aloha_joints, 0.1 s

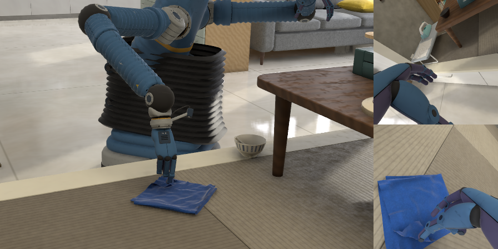R joints 77 106 -74 75 99 -50 31, 431 -1053 57, -15 26 -95, 51 -81 -30, 23, tips 16 14 144, 15 68 142, 6 36 80, -9 31 71. L joints 120 21 -58 114 62 -116 76, 703 -28 426, 0 0 -100, -100 0 0, 116, tips 15 27 139, 23 -111 142, 6 -111 142, -10 -112 137. Torso joints 9. Camera 992 -2520 749, -31 90 -32, 94 33 2
[2.102, 0.372, -1.009, 1.981, 1.084, -2.026, 1.323, 1.00, 0.015, 0.027, 0.139, 0.023, -0.111, 0.142, 0.006, -0.111, 0.142, -0.010, -0.112, 0.137, 1.344, 1.853, -1.295, 1.310, 1.722, -0.871, 0.533, 0.20, 0.016, 0.014, 0.144, 0.015, 0.068, 0.142, 0.006, 0.036, 0.080, -0.009, 0.031, 0.071, 0.009]

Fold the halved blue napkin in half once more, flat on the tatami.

[2.102, 0.373, -1.009, 1.982, 1.084, -2.026, 1.324, 1.00, 0.015, 0.027, 0.139, 0.023, -0.111, 0.142, 0.006, -0.111, 0.142, -0.010, -0.112, 0.137, 1.340, 1.817, -1.264, 1.250, 1.747, -0.965, 0.514, 0.18, 0.015, 0.014, 0.144, 0.015, 0.068, 0.142, 0.006, 0.034, 0.080, -0.009, 0.031, 0.071, 0.009]
